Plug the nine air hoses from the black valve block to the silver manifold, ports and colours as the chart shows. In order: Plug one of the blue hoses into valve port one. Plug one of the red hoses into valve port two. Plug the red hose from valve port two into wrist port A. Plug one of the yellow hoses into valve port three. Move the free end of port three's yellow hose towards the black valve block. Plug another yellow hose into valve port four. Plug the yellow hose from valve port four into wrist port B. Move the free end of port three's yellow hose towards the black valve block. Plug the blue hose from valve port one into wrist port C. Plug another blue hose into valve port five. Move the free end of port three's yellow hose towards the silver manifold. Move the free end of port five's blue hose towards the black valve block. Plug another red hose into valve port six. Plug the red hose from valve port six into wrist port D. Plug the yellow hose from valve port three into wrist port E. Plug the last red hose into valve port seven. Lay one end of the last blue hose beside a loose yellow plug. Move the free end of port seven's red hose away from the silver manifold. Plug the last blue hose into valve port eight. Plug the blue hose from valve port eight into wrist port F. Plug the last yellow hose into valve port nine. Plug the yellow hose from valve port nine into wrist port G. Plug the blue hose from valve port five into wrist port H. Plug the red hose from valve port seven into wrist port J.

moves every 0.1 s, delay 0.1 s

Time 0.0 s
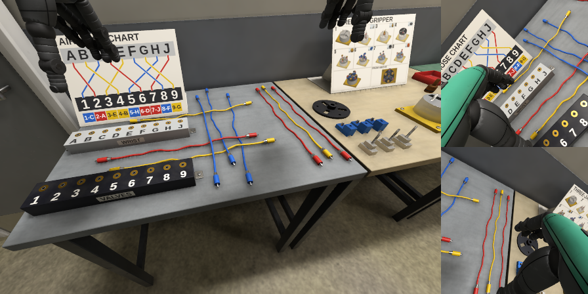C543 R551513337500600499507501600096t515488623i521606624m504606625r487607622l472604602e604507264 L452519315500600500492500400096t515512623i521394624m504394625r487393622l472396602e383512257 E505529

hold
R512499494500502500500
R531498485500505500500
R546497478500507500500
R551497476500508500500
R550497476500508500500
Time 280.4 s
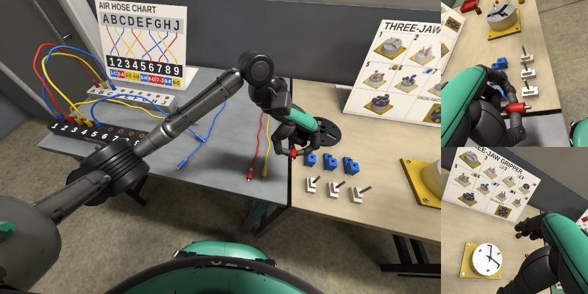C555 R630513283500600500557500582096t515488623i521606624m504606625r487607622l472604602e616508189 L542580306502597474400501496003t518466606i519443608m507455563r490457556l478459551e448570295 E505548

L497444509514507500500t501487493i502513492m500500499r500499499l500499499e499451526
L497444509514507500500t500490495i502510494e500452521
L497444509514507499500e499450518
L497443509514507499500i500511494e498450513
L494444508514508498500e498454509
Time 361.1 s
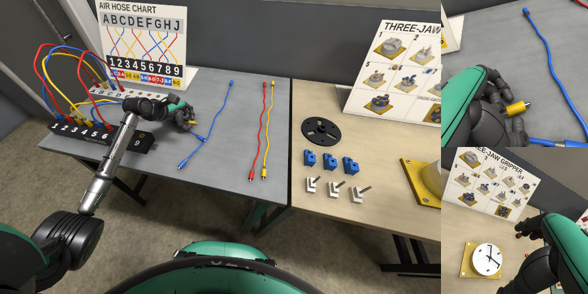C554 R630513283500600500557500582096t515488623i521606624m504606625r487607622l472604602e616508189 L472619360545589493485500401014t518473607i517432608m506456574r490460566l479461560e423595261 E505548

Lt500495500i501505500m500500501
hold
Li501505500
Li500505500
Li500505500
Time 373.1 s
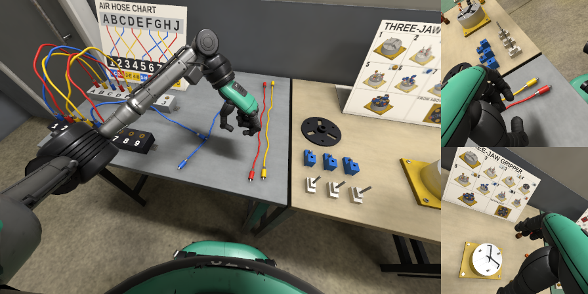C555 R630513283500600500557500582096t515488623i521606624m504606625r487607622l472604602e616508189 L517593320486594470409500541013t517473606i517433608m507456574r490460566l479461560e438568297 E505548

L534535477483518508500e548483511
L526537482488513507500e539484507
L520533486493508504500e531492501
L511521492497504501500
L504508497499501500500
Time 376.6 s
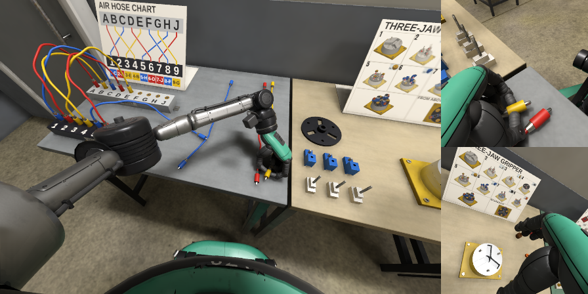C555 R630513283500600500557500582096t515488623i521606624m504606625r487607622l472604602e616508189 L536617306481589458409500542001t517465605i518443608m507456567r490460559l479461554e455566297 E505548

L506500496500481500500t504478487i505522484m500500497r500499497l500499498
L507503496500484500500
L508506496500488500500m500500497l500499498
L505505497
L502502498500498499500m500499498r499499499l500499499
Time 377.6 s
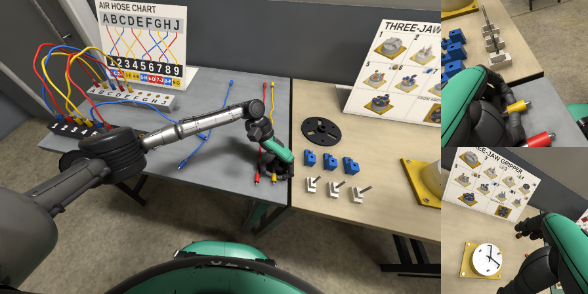C555 R630513283500600500557500582096t515488623i521606624m504606625r487607622l472604602e616508189 L539619304490589455403501523001t517465606i518443608m507455563r490457556l478459551e448570296 E505548

Lt500501500i500499500
Lt500502500r500501500
Lt500502500i500499499
Lt500503500i500498499
Lt500509501i499491499m500501504r500501502l501502502
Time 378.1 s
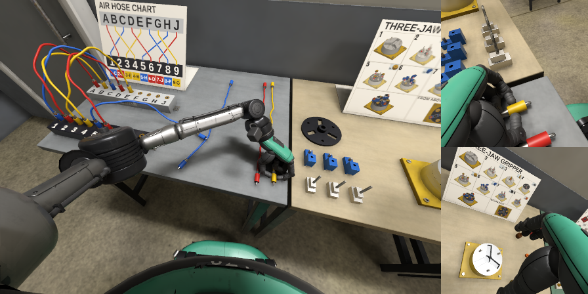C555 R630513283500600500557500582096t515488623i521606624m504606625r487607622l472604602e616508189 L539619304490589456403500523006t517468606i518440609m507455563r490459556l478459551e448570296 E505548

Lt500509501m500502507r500501506l500502505
Lt500505500i499495499m500502508r500500505l500501504
Lm500500506r500500503l500501503
Lt500499500i500501500m500499505r500500502l500500502
Lt500499500r500500502
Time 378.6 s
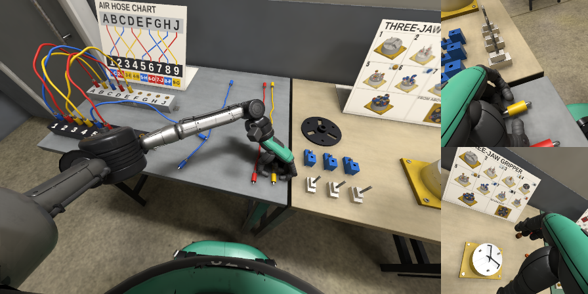C555 R630513283500600500557500582096t515488623i521606624m504606625r487607622l472604602e616508189 L539619304490589455403500523016t517476606i517432607m507457572r490460562l478461556e448570296 E505548

Lt500498500r500500502l501500502
Lr500500502l501500502
L500497500r500500502
L500491500r500500502l500500502
L500482500l500500501e496491505
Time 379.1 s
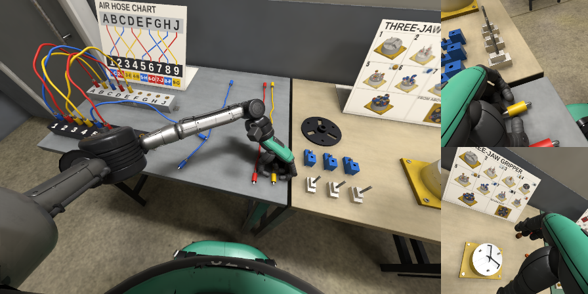C555 R630513283500600500557500582096t515488623i521606624m504606625r487607622l472604602e616508189 L539617304490589456403501523014t517474606i517433608m507456574r490460565l479461559e447569296 E505548

L499473500
L499464500
L500457500
L494452501
L482452503500502501500
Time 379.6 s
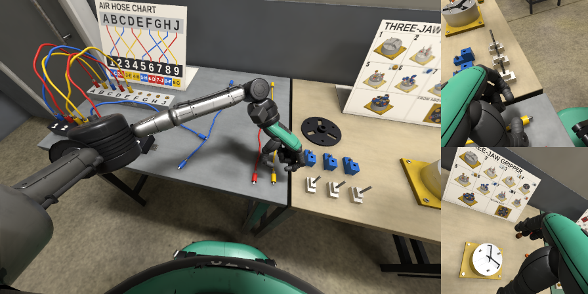C555 R630513283500600500557500582096t515488623i521606624m504606625r487607622l472604602e616508189 L539600304490589456403501523014t517473606i517433608m507456574r490460566l479461560e445563300 E505548

L467462507500503501500e476483506
L455479510500504500500e468489502
L454504510499504500500
L464528507499505500500
L478541504
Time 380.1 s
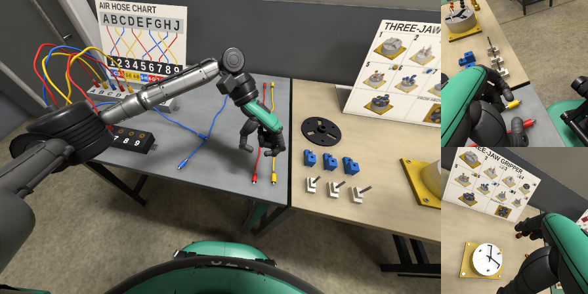C555 R630513283500600500557500582096t515488623i521606624m504606625r487607622l472604602e616508189 L520594308488589457404501528014t517473606i517433608m507456574r490460566l479461560e431560299 E505548

L489542502499503501500
L495531501
L499515500
hold
L500500500
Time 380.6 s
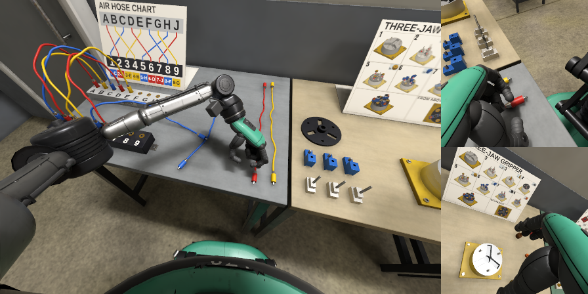C555 R630513283500600500557500582096t515488623i521606624m504606625r487607622l472604602e616508189 L517606309486589456405500531014t517473606i517433608m507456574r490460566l479461560e431565297 E505548

hold
L501502499500499500500
L510510494500497500500
L518520488500494500500
L518525487500494500500
L513523491500496500500e504508496
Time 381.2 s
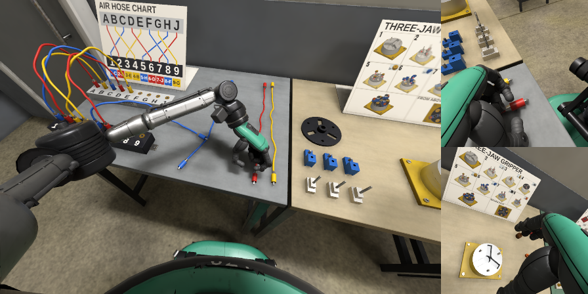C555 R630513283500600500557500582096t515488623i521606624m504606625r487607622l472604602e616508189 L522613305488589455403500525014t517473606i517433608m507456574r490460566l479461560e433568295 E505548

L506520496500498500500
L502515499
L500509500
hold
Lm499500502
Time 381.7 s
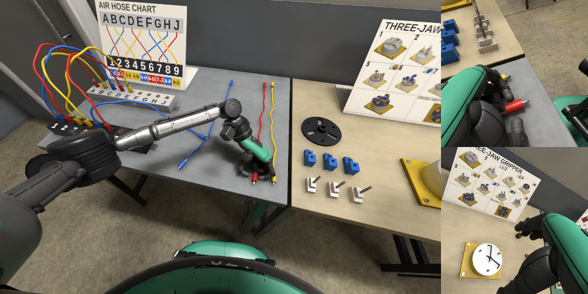C555 R630513283500600500557500582096t515488623i521606624m504606625r487607622l472604602e616508189 L524619304489589455403500523014t517473606i517433608m507456573r490460566l479461560e434570294 E505548

hold
hold
L499501500500500500500m500500502
hold
Lt501495500i501505500
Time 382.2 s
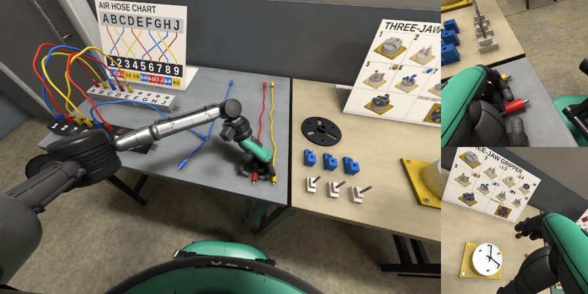C555 R630513283500600500557500582096t515488623i521606624m504606625r487607622l472604602e616508189 L524619304490589455403500523014t517473606i517433608m506457573r490460566l479461560e434570294 E505548

Lm500500501
Li501505500
Lt500498500i500505500
Li499500500
Lt500498500i500499500
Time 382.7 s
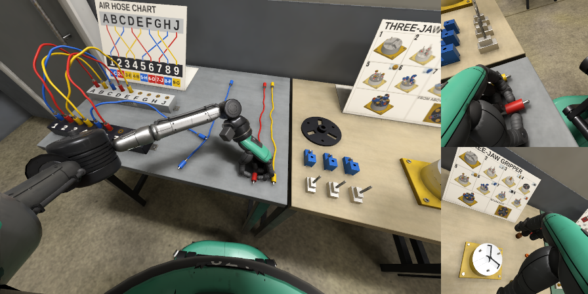C555 R630513283500600500557500582096t515488623i521606624m504606625r487607622l472604602e616508189 L524619304490589455403500523005t517468606i518439608m506457573r490460566l479461560e434570294 E505548

Lt500497500
Lt500496500
hold
Lt500501499i500501499
Lt501493496i501509496m500500499r500500499l500500499
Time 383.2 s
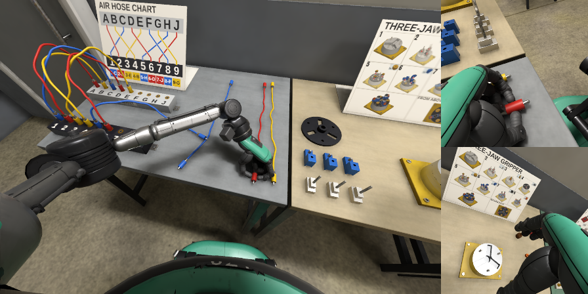C555 R630513283500600500557500582096t515488623i521606624m504606625r487607622l472604602e616508189 L524619304490589455403500523003t518465607i518437608m506457573r490460566l479461560e434570294 E505548

Lt502485490i503517490m500500497r500500497l501500497
Lt503479487i504521487m500500497
Lt502482489i503517489m500500497r500500497
L500492500t502485492i502514493m500500497r500500497l501500497
L500478500t502486493i502513494m500500497
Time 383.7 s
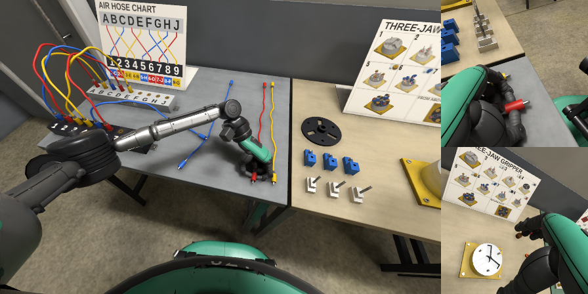C555 R630513283500600500557500582096t515488623i521606624m504606625r487607622l472604602e616508189 L524619304489589455403500523000t518464605i519441606m506457569r490460562l479461557e434570294 E505548

L500474500t501490495i502510496m500500497r500500497
L500484499t501492496i501509496m500500497r500500497l500500498
Li496509495m500500497l500500498
Lr500499497
Lt502491495i501509495m500499498l500499499
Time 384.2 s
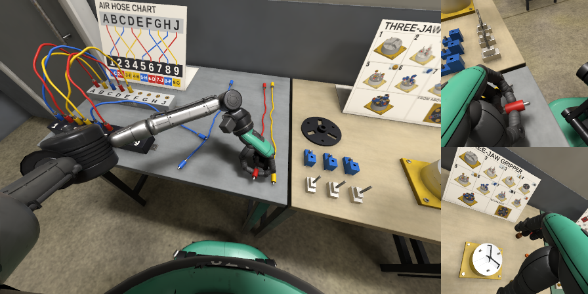C555 R630513283500600500557500582096t515488623i521606624m504606625r487607622l472604602e616508189 L524612304489589455403500523001t517464606i518440608m506457564r490460558l479461553e433568296 E505548

hold
hold
Lm500499499r499499499l500499499
hold
L498491499501500500500
